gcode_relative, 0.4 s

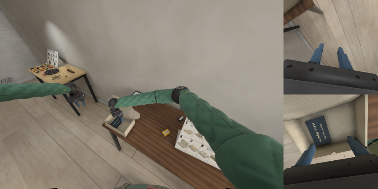R 669 228 138, 2 0 -100, -52 -85 -1, 89. L 747 574 232, 0 0 -100, -34 94 0, 39. Base. Head 0 41. Camera 151 10 905, 74 0 -67, 0 -100 1

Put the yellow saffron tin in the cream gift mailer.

T1 G91 G1 X-45.1 Y-82.1 Z2.0 A-1.2 B-1.6 C-5.6 S85.2
T2 G91 G1 X-0.1 Y-0.6 Z0.4
